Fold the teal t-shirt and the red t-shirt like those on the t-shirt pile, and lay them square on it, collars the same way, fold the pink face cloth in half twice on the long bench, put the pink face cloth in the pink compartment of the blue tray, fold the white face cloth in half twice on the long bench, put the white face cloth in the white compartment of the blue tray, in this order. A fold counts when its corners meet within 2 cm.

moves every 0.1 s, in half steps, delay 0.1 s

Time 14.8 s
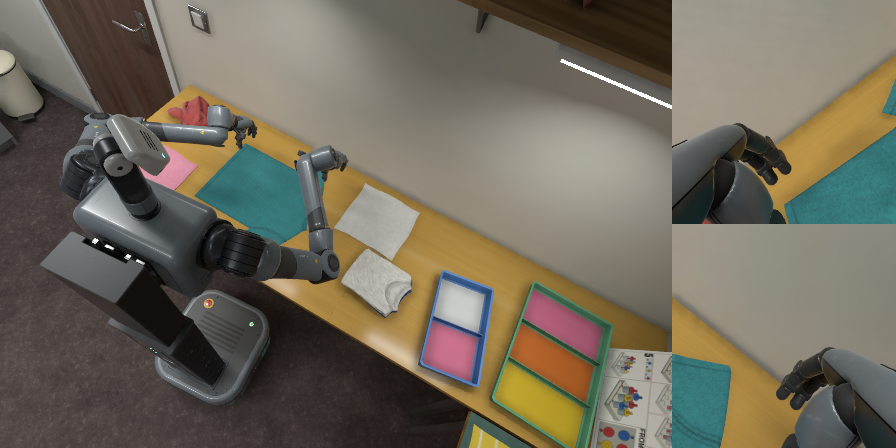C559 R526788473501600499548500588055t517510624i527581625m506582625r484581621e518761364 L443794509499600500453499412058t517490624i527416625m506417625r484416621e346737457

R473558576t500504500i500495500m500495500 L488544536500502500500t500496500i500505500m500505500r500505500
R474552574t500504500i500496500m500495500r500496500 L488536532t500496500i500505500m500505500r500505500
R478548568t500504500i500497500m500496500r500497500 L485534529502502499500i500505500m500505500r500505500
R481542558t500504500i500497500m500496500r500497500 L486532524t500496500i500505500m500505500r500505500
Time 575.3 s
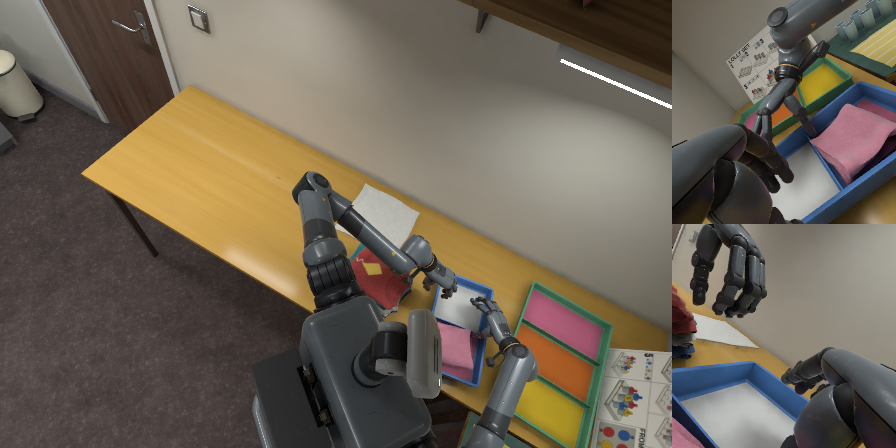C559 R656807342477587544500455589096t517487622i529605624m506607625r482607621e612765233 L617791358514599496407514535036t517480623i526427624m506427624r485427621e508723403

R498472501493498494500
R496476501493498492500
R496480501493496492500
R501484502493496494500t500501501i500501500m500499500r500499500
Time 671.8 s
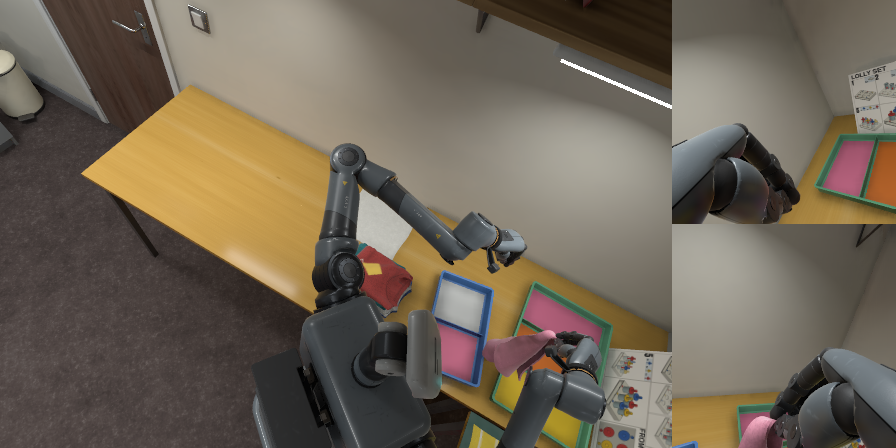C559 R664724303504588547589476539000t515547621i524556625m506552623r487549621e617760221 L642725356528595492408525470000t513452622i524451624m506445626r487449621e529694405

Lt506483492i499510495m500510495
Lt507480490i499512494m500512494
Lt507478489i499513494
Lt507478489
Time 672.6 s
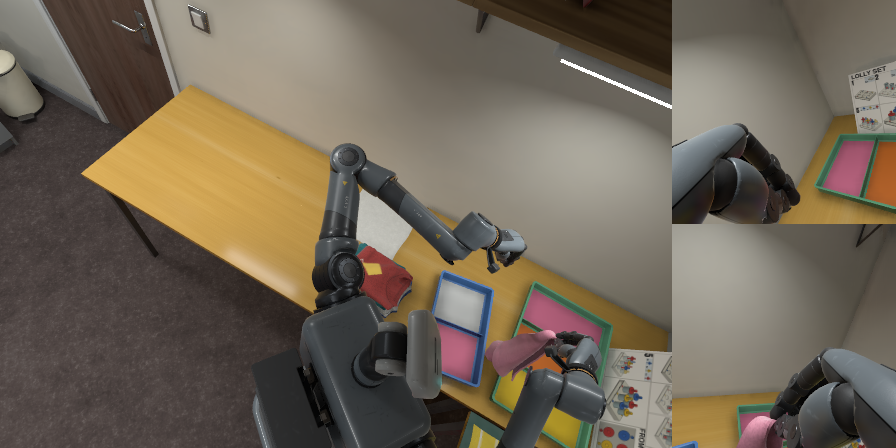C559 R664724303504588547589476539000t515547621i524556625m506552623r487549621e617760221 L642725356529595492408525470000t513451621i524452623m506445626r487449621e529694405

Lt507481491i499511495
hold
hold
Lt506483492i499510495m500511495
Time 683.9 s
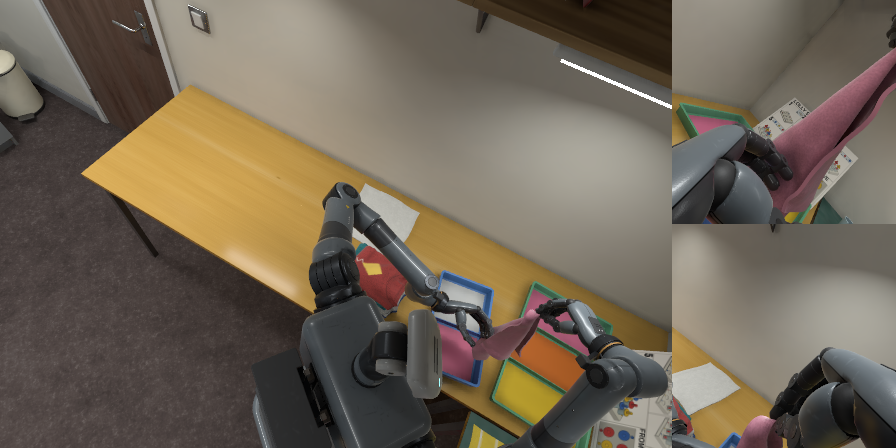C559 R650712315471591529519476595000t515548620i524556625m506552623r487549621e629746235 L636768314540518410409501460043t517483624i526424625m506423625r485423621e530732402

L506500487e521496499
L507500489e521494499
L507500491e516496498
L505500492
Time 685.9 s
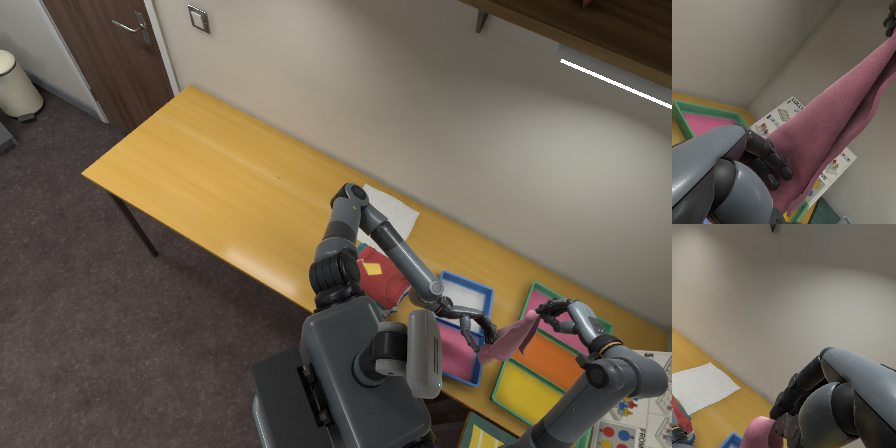C559 R650712315471591529519476595000t515548620i524556625m506552623r487549621e629746235 L639768311540518410409501460043t517483624i526424625m506423625r485423621e536731401

hold
hold
hold
hold
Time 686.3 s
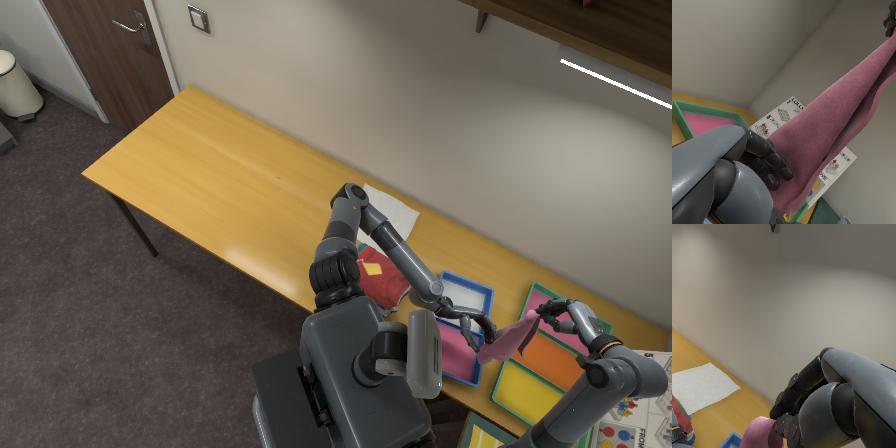C559 R650712315471591529519476595000t515548620i524556625m506552623r487549621e629746235 L639768311540518410409501460043t517483624i526424625m506423625r485423621e536731401

hold
L499500503
L497500503
L494500507
L493500511
L491500516
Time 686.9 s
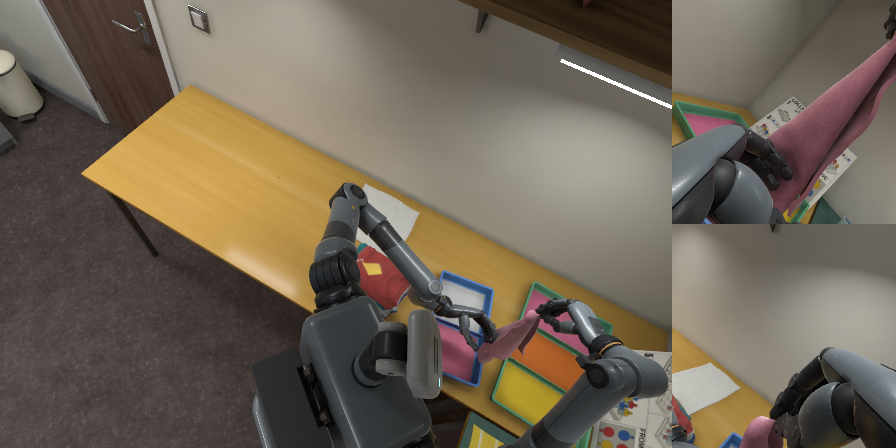C559 R650712315471591529519476595000t515548620i524556625m506552623r487549621e629746235 L638768312540518410409501460043t517483624i526424625m506423625r485423621e535731401

L489502517
L489502517
L490500519
L489500517
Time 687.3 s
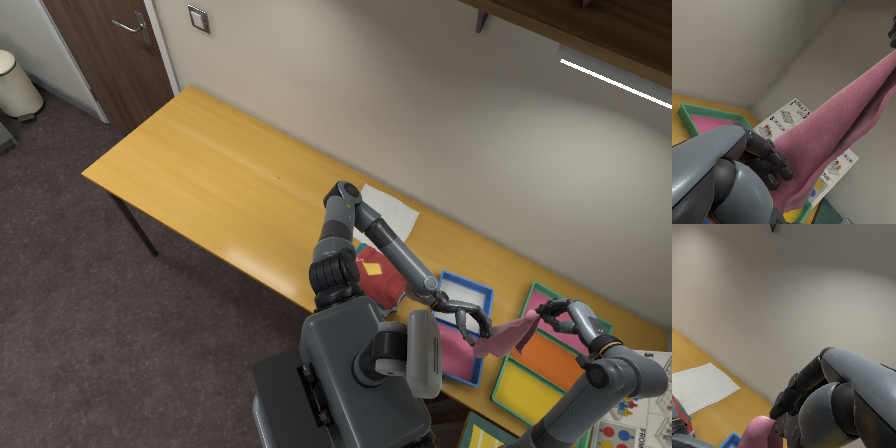C559 R650712315471591529519476595000t515548620i524556625m506552623r487549621e629746235 L636768316540518410409501460043t517483624i526424625m506423625r485423621e531731402

L488500515
L491500516
L494502513
L497500510
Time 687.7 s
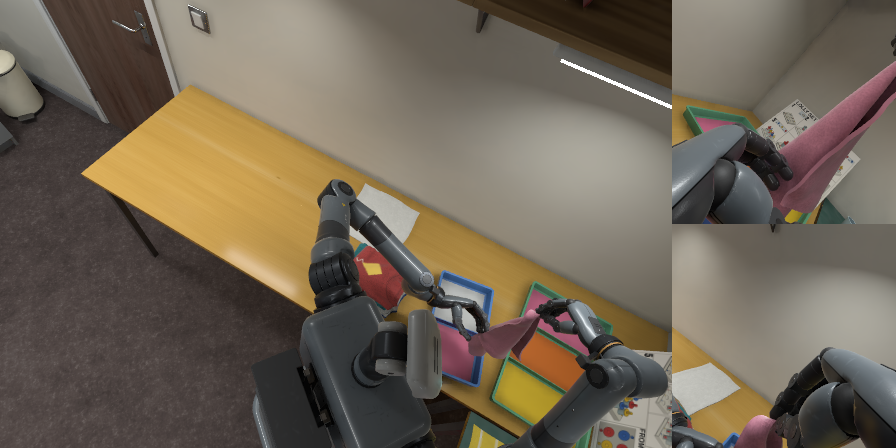C559 R650712315471591529519476595000t515548620i524556625m506552623r487549621e629746235 L634769319540518410409501460043t517483624i526424625m506423625r485423621e526730403

L498500505
L499500503
hold
hold
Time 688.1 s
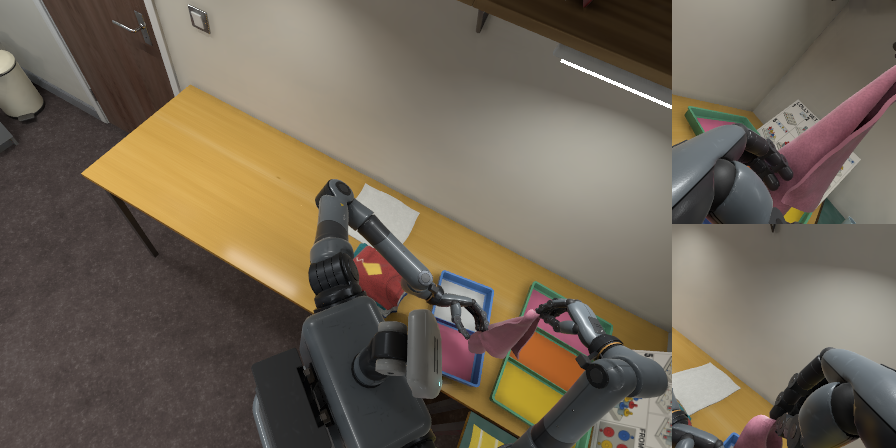C559 R650712315471591529519476595000t515548620i524556625m506552623r487549621e629746235 L633769320540518410409501460043t517483624i526424625m506423625r485423621e525730403

hold
hold
hold
hold
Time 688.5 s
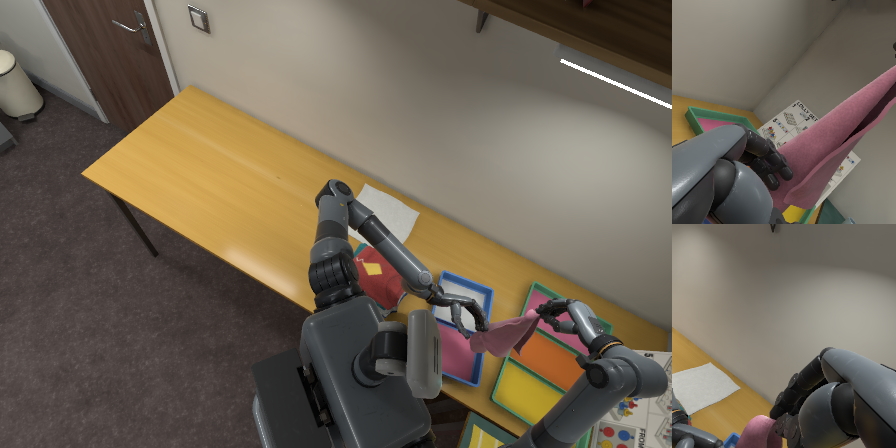C559 R650712315471591529519476595000t515548620i524556625m506552623r487549621e629746235 L633769320540518410409501460043t517483624i526424625m506423625r485423621e525730403

hold
hold
hold
hold
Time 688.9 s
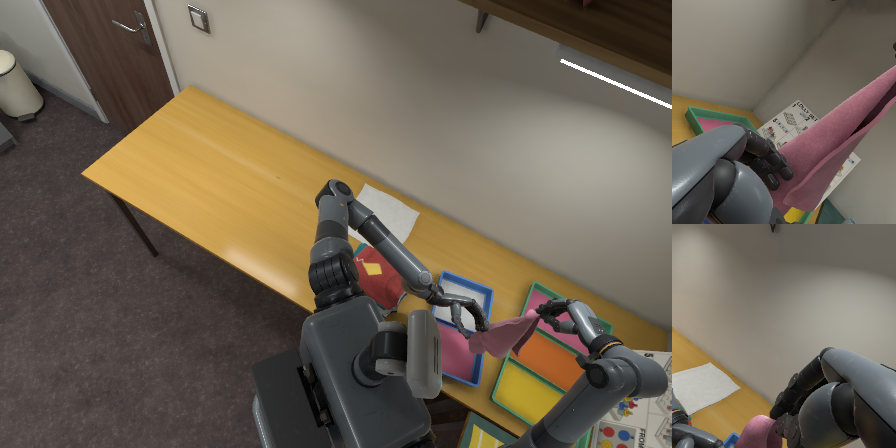C559 R650712315471591529519476595000t515548620i524556625m506552623r487549621e629746235 L633769320540518410409501460043t517483624i526424625m506423625r485423621e525730403

hold
hold
hold
hold
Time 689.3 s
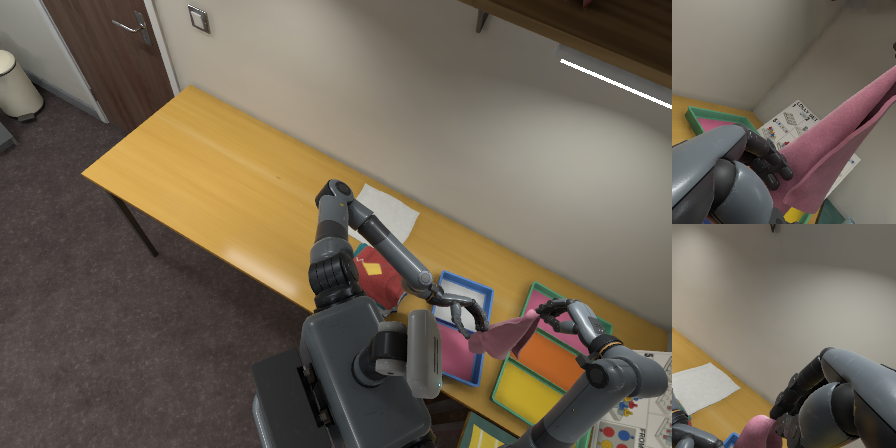C559 R650712315471591529519476595000t515548620i524556625m506552623r487549621e629746235 L633769320540518410409501460043t517483624i526424625m506423625r485423621e525730403

hold
hold
hold
hold
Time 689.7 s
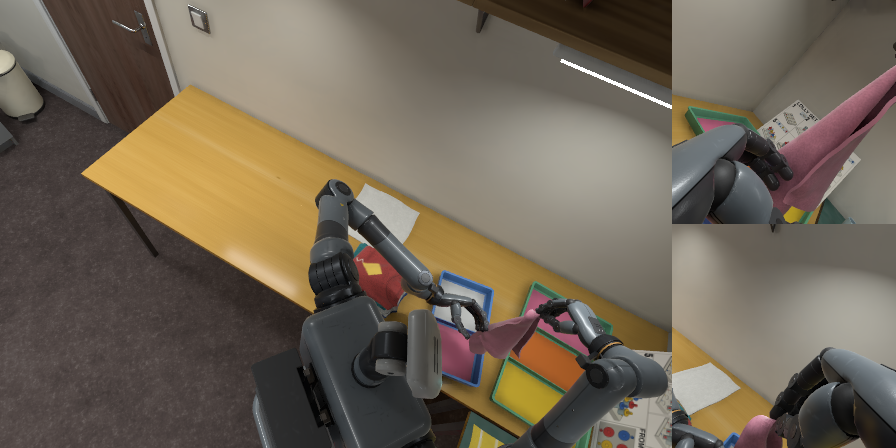C559 R650712315471591529519476595000t515548620i524556625m506552623r487549621e629746235 L633769320540518410409501460043t517483624i526424625m506423625r485423621e525730403

hold
hold
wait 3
L499498498
hold
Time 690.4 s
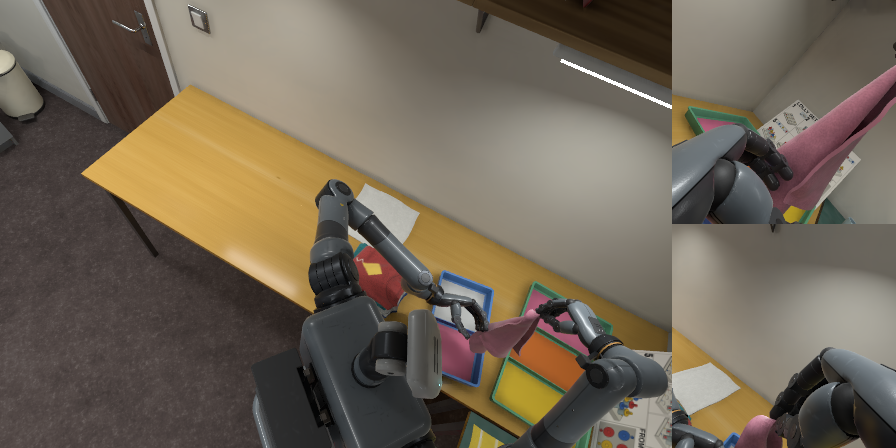C559 R650712315471591529519476595000t515548620i524556625m506552623r487549621e629746235 L633769320540518410409501460043t517483624i526424625m506423625r485423621e525730403

L500498494
L501498491
L502498489
L502498489500502500500
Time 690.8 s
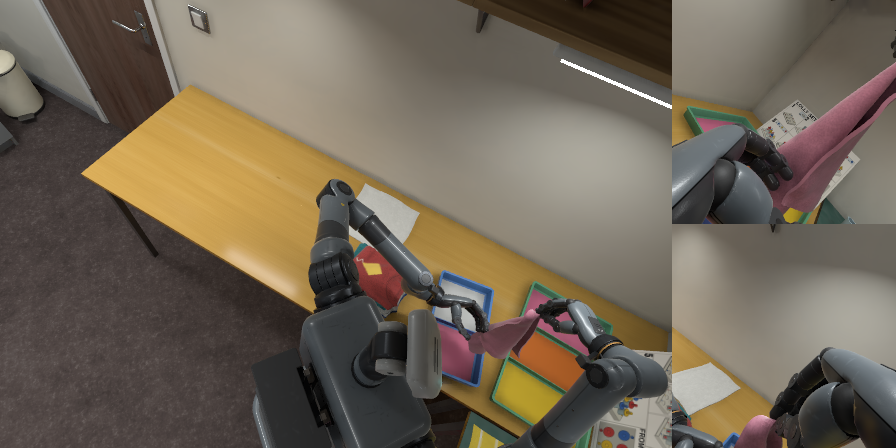C559 R650712315471591529519476595000t515548620i524556625m506552623r487549621e629746235 L634768319540518410409501460043t517483624i526424625m506423625r485423621e526730403

L500498489
L500498487500502500500
L501498485
L502498487500502500500
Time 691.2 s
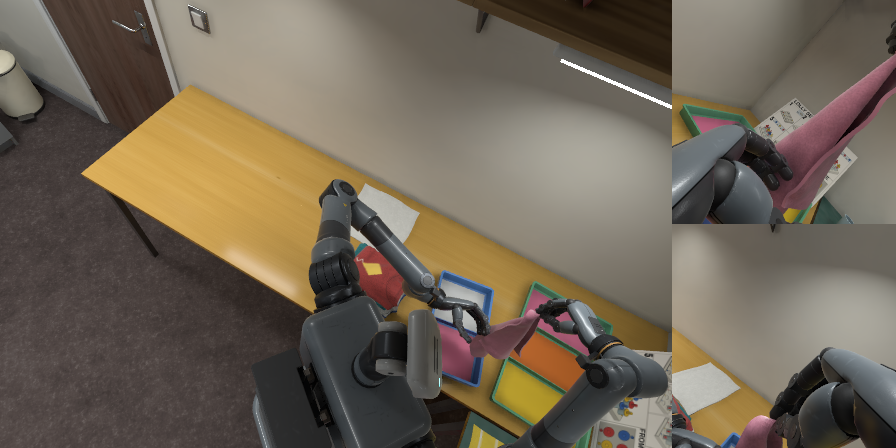C559 R650712315471591529519476595000t515548620i524556625m506552623r487549621e629746235 L634768317539518410408501461043t517483624i526424625m506423625r485423621e528730403

L502498487
L502498487500502500500
L500498489
L499498492
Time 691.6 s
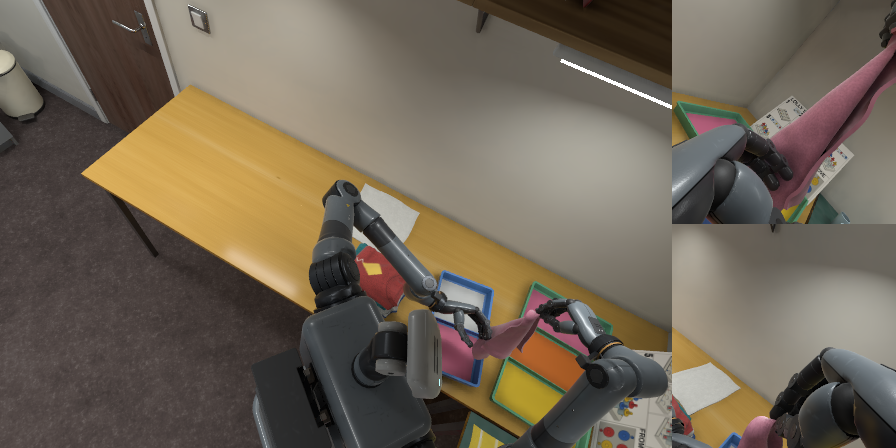C559 R650712315471591529519476595000t515548620i524556625m506552623r487549621e629746235 L634768314538518409408501462043t517483624i526424625m506423625r485423621e530730402

L500498494500502500500
L501500496
L501500497
hold
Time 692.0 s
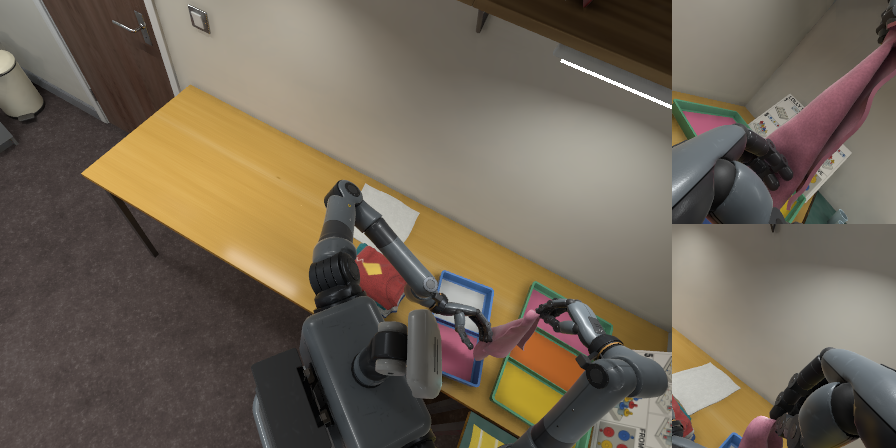C559 R650712315471591529519476595000t515548620i524556625m506552623r487549621e629746235 L634767312537518409407501463043t517483624i526424625m506423625r485423621e531730402

hold
hold
hold
hold
